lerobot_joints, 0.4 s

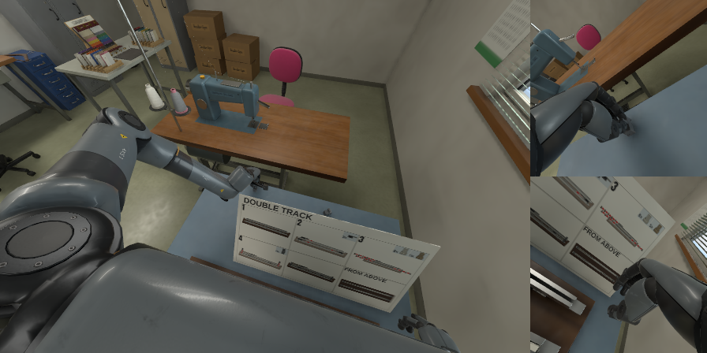R joints -2 115 -95 132 -75 -46 156, 155 -353 128, 0 0 -100, 100 -1 0, 29, tips 17 24 123, 26 69 125, 6 69 124, -13 40 67. L joints 66 54 -120 96 6 -41 125, 548 197 41, 0 0 -100, -100 -9 0, 0, tips 17 -37 123, 24 -54 124, 6 -53 124, -13 -40 61. Torso joints 740. Base. Camera 120 21 745, 56 17 -81, 29 -96 0
{"right_j1.pos": -2.3, "right_j2.pos": 115.3, "right_j3.pos": -95.4, "right_j4.pos": 132.4, "right_j5.pos": -75.1, "right_j6.pos": -46.1, "right_j7.pos": 155.8, "right_grip.pos": 30, "right_thumb_x.pos": 16.8, "right_thumb_y.pos": 24.1, "right_thumb_z.pos": 123.4, "right_index_x.pos": 25.6, "right_index_y.pos": 69.5, "right_index_z.pos": 124.8, "right_middle_x.pos": 5.6, "right_middle_y.pos": 69.5, "right_middle_z.pos": 124.4, "right_ring_x.pos": -13.1, "right_ring_y.pos": 40.2, "right_ring_z.pos": 66.6, "left_j1.pos": 66.3, "left_j2.pos": 54.1, "left_j3.pos": -120.0, "left_j4.pos": 95.9, "left_j5.pos": 6.5, "left_j6.pos": -41.4, "left_j7.pos": 124.6, "left_grip.pos": 0, "left_thumb_x.pos": 16.9, "left_thumb_y.pos": -37.1, "left_thumb_z.pos": 122.7, "left_index_x.pos": 24.1, "left_index_y.pos": -53.5, "left_index_z.pos": 124.3, "left_middle_x.pos": 5.6, "left_middle_y.pos": -52.8, "left_middle_z.pos": 124.0, "left_ring_x.pos": -13.2, "left_ring_y.pos": -40.1, "left_ring_z.pos": 60.9, "t1.pos": 739.7, "forward.pos": 0.0, "left.pos": 0.0, "turn_left.pos": 0.0}

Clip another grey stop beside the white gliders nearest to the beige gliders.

{"right_j1.pos": -2.3, "right_j2.pos": 115.3, "right_j3.pos": -95.4, "right_j4.pos": 132.3, "right_j5.pos": -75.1, "right_j6.pos": -46.1, "right_j7.pos": 155.8, "right_grip.pos": 30, "right_thumb_x.pos": 16.8, "right_thumb_y.pos": 24.2, "right_thumb_z.pos": 123.4, "right_index_x.pos": 25.4, "right_index_y.pos": 69.6, "right_index_z.pos": 125.0, "right_middle_x.pos": 5.6, "right_middle_y.pos": 69.5, "right_middle_z.pos": 124.4, "right_ring_x.pos": -13.2, "right_ring_y.pos": 40.3, "right_ring_z.pos": 66.2, "left_j1.pos": 67.5, "left_j2.pos": 55.4, "left_j3.pos": -119.9, "left_j4.pos": 98.0, "left_j5.pos": 7.4, "left_j6.pos": -42.0, "left_j7.pos": 123.6, "left_grip.pos": 0, "left_thumb_x.pos": 18.7, "left_thumb_y.pos": -50.1, "left_thumb_z.pos": 117.9, "left_index_x.pos": 23.1, "left_index_y.pos": -45.5, "left_index_z.pos": 121.2, "left_middle_x.pos": 5.6, "left_middle_y.pos": -46.4, "left_middle_z.pos": 120.8, "left_ring_x.pos": -13.2, "left_ring_y.pos": -40.1, "left_ring_z.pos": 58.8, "t1.pos": 739.8, "forward.pos": 0.0, "left.pos": 0.2, "turn_left.pos": 0.0}
